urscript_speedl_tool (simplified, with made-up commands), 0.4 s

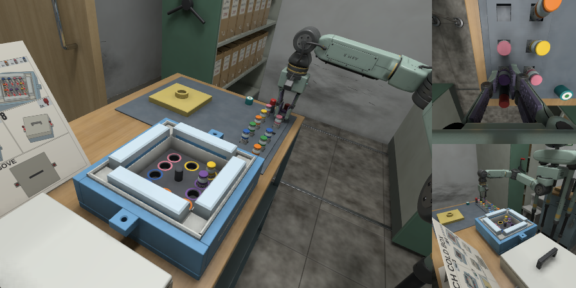R 291 413 799, 0 100 0, -88 0 48, 20. Base. Camera 1260, 8 58 81, 99 -13 0

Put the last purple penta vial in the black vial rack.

speedl(in_tool([0.001, 0.001, -0.037, 0.00, 0.00, 0.00]), a=5)
rq_move(225)
set_base([0.000, 0.000, 0.000])
